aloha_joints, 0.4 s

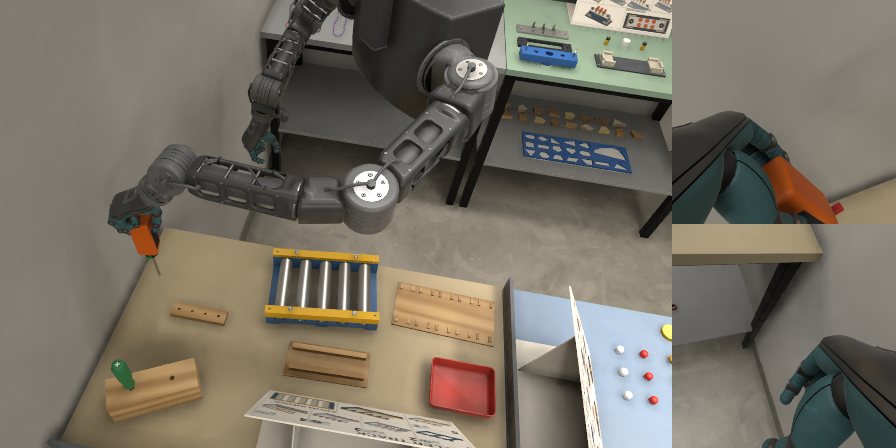R joints -17 48 -27 129 22 -79 46, 270 -231 84, -43 0 -90, 90 -1 -43, 23, tips 15 20 124, 15 73 126, 6 43 74, -10 40 66. L joints 78 25 -79 70 69 -55 16, 696 71 319, -1 -2 -100, -86 51 0, 36, tips 16 -20 124, 24 -71 125, 6 -71 125, -11 -43 56. Torso joints 559. Base. Camera 738 851 1211, -36 -52 -78, -86 50 6
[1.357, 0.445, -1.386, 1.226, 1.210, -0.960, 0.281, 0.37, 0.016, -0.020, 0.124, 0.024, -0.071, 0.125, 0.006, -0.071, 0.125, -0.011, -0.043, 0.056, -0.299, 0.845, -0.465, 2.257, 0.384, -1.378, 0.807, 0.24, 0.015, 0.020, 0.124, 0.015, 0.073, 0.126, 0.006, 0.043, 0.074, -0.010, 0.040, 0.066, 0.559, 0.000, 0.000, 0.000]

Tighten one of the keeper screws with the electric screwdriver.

[1.357, 0.445, -1.386, 1.229, 1.209, -0.961, 0.285, 0.22, 0.018, -0.057, 0.111, 0.022, -0.052, 0.120, 0.006, -0.052, 0.119, -0.011, -0.043, 0.056, -0.303, 0.849, -0.463, 2.259, 0.385, -1.376, 0.808, 0.24, 0.015, 0.020, 0.124, 0.015, 0.073, 0.126, 0.006, 0.043, 0.075, -0.010, 0.040, 0.066, 0.559, -0.009, -0.011, 0.039]
